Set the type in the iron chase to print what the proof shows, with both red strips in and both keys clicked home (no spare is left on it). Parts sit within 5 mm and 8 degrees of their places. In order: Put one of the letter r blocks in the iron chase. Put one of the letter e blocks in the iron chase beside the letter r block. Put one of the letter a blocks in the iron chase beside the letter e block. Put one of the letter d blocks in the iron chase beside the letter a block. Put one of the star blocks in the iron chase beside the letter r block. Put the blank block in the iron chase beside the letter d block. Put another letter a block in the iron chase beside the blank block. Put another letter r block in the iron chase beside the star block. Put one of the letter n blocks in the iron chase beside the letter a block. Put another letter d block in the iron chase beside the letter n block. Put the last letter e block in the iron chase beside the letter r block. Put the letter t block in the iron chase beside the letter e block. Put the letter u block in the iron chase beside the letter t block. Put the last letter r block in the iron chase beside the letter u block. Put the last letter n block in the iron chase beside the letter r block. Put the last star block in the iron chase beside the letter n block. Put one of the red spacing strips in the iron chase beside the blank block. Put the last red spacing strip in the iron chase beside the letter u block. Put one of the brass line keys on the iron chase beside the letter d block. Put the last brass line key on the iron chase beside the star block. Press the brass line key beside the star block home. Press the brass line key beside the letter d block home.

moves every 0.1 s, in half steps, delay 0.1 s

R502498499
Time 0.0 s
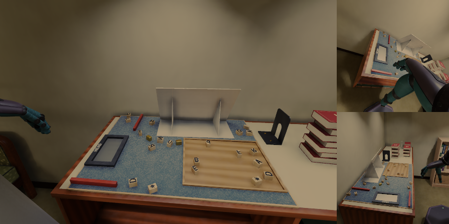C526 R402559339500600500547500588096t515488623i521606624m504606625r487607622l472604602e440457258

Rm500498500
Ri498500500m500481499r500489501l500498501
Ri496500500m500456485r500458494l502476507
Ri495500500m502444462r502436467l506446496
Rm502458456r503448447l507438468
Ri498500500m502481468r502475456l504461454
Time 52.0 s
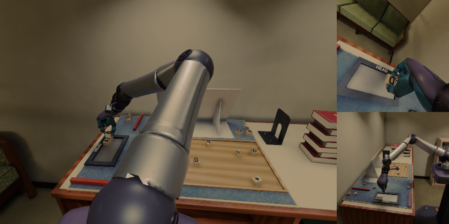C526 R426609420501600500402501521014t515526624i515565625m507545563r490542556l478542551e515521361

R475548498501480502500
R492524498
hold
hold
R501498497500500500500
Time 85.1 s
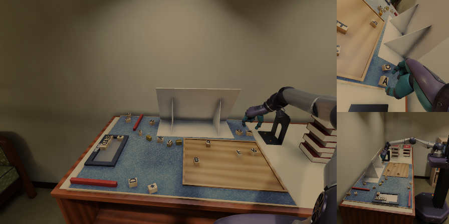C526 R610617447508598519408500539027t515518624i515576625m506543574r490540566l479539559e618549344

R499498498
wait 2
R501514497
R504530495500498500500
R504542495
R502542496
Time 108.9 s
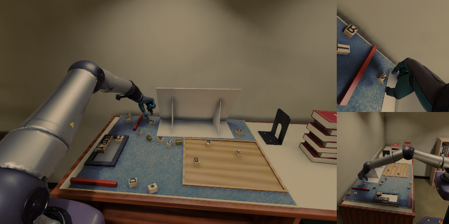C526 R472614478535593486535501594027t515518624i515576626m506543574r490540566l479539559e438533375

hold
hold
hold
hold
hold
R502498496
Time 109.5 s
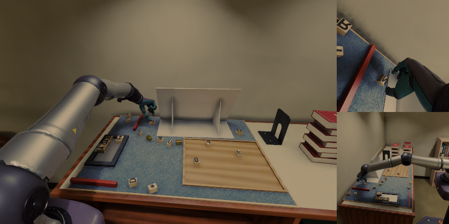C526 R473617480538591484539500592027t515518624i515576626m506543574r490540566l479539559e437541377

R505498497
hold
hold
hold
R502516496
R502532496
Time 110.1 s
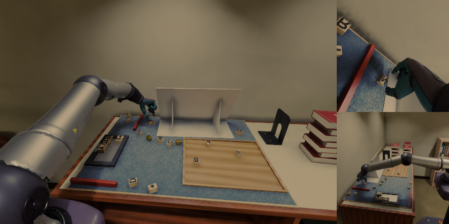C526 R473617480538591484539500592027t515518624i515576626m506543574r490540566l479539559e438541377

R502544496
R502540496
R502526496
hold
R501502497501498502500
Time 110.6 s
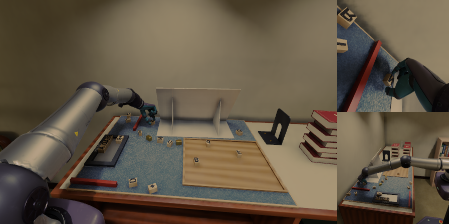C526 R474625480538591484539500592027t515518624i515576626m506543574r490540566l479539559e438546378

hold
hold
R501498497500500500500
hold
hold
hold
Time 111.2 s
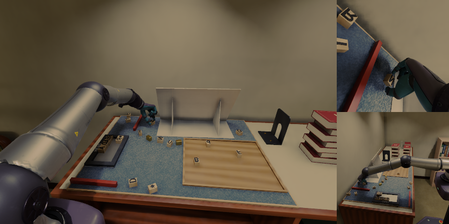C526 R474625480537591484539500592027t515518624i515576626m506543574r490540566l479539559e438546378

Rt500505500i500494500
R501500497
Rt500505500i500494500
Rt500504500i500494500
Rt500504500i500494500
Rt500504500i500494500
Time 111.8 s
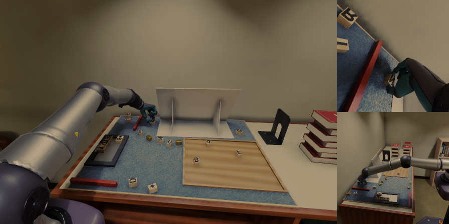C526 R474625480537591484539500592018t515523624i515570626m506543574r490540566l479539559e438547378

Rt500501500i500497500
R502494496t501505499i501493498m500500499r500501499
R502470496t501511497i502489496m500500497r500500497l500500498
R499442496500498500500t501514497i502487496l501500497
R492426491500488500500m500500497r500500497
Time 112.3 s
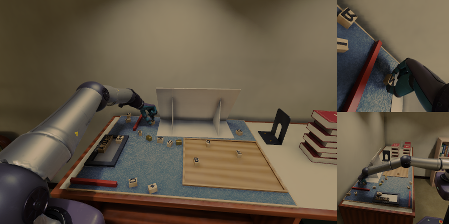C526 R474624480537591484539500592015t515524625i516565625m506543573r490540565l479539559e438546378

R484430482500476500500t501514497i501488497m500500497r500500497l501501497
R469448468500454500500m500500497r500500497
R456464455500434500500m500500497r500500497l500500498
R440478437500414500500m500500497r500500497l500500498
R428486418499400503500
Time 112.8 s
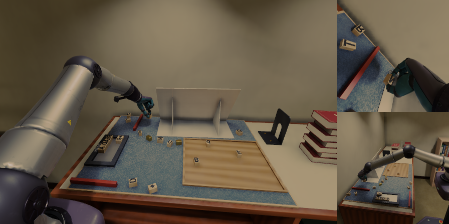C526 R469612476540591493516500599014t515525624i515565625m506543568r490540561l479540555e437523373

R417492402499394503500m500500497r500501497l500501498
R412492390499396503500
R408492385501398502500
R408494378501402502500m500501498r499501499l500501499e700516419
R412492373502406503500e698552419
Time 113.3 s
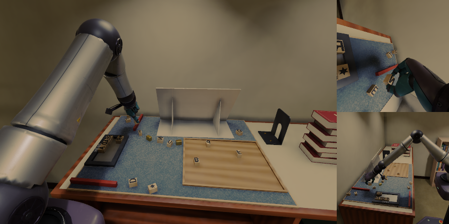C526 R452611456535591521444502583014t515525624i515565625m506544564r491541557l479540552e462504358

R417494370502410503500e682578420
R424494368502416503500r500502499l500501499
R427498366501420504500
R429502365499426503500
R432506367499430503500
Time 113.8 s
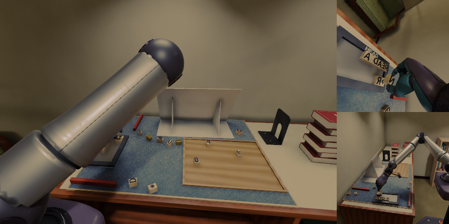C526 R432611429514591539405501532015t515525624i515565625m506545563r490543556l478542551e496516342

R441516381498440501500
R456532411498456501500
R473540444498472501500
R487530473
R497514488
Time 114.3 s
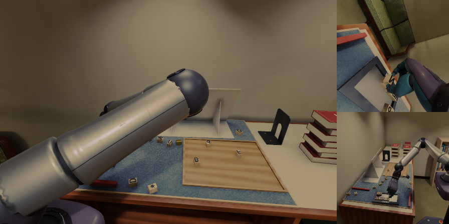C526 R420615407497591541400500491015t515525624i515565625m506545563r490543556l478542551e507529336

hold
R501500497498500501500
hold
hold
hold
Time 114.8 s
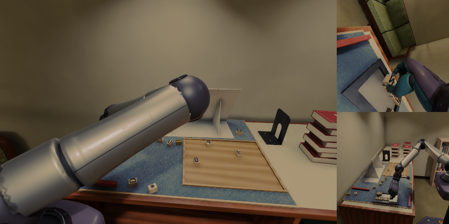C526 R420617405495591540401500489015t515525624i515565625m506545563r490543556l478542551e508532336

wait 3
R499498498
hold
hold
R496508501506506498500
R494518502510510501500
R494526499510510501500
R496528498
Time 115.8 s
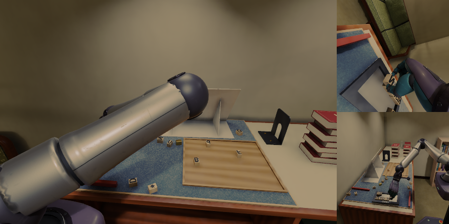C526 R419618406497590543400500492015t515525624i515565625m506545563r490543556l478542551e507530337

R497522502
R497516507
R495506508
R496502505
hold
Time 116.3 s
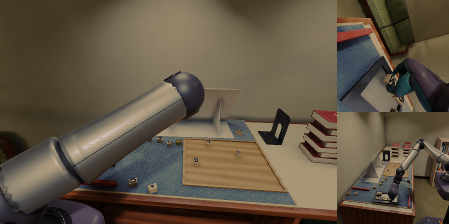C526 R418623407497589545400500495015t515525624i515565625m506545563r490543556l478542551e505531339

hold
R498498501t500510498i501491498
Rt500503499i500497499
Rt500499500i500501500
R497494499t500497500i500503500
R497480499t499495500i500505500
R499464498t499492500i500510500m500499505r500498504l500498504
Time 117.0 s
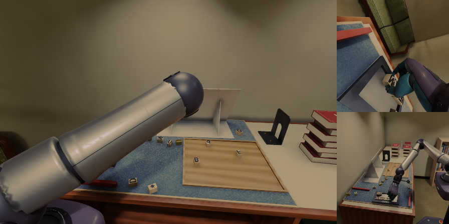C526 R418622407497589545400500495019t516522625i515567625m506545563r490543556l478542551e505531340

R501448497t499495500i500508500m500500506r500499504l500499503
R501444497t500498500m500500506r500498507l501498506
R501458497t500501500i500501500m500500506l500499503
Rm500499505r500500504l500500503
Rm500500504r500500502l500500502
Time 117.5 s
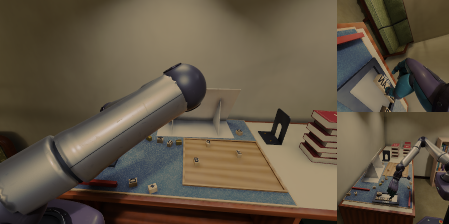C526 R418613407498589545400500495028t515517625i515576625m506544571r490541563l478540556e505526336

Rm500500502r500500502
hold
Rr500500502l501500501
B500503500
B499512500
Rl500499501 B497526500
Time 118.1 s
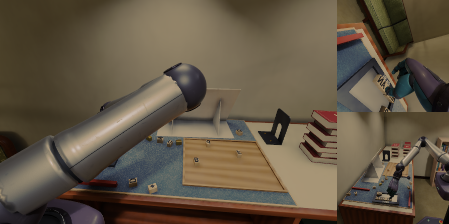C526 R418613407497589545400500495027t515518625i515576625m506543574r490541566l479540559e505525336

B495539501
B494550501
B494557500
B494560500
B493560501
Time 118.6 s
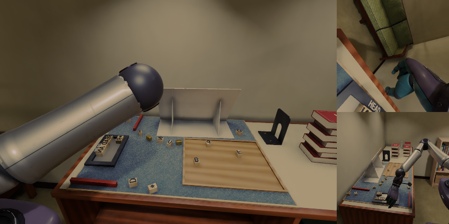C526 R392613407497589545400500494027t515518625i515576625m506543574r490541566l479539560e483525336

B493557501
B494551500
B496542500
B497530501
B498516501
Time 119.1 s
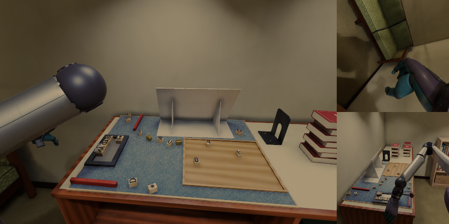C526 R363613407498589545400500494027t515518625i515576625m506543574r490541566l479539560e453525336

B499506499
R503498498 B500503494
B500506488
B500511481
B501516474
